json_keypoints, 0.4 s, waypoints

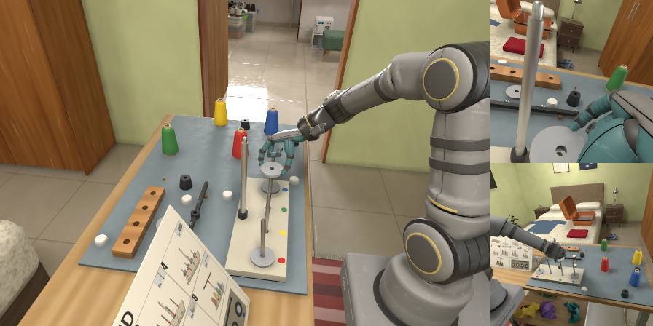R 351 -277 175, 22 42 -88, 90 -44 1, 35, tips 13 7 104, 13 70 105, 5 38 52. Base. Camera 351 381 662, 9 -80 -59, -99 -12 3
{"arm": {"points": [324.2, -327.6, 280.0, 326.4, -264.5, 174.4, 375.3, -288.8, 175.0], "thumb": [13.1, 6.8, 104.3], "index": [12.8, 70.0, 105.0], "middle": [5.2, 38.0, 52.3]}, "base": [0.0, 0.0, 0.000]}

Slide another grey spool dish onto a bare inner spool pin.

{"arm": {"points": [324.2, -327.2, 209.4, 333.2, -267.5, 103.8, 368.7, -285.1, 104.3], "thumb": [14.1, 18.9, 103.4], "index": [13.7, 58.1, 104.0]}, "base": [0.0, 0.2, 0.000]}
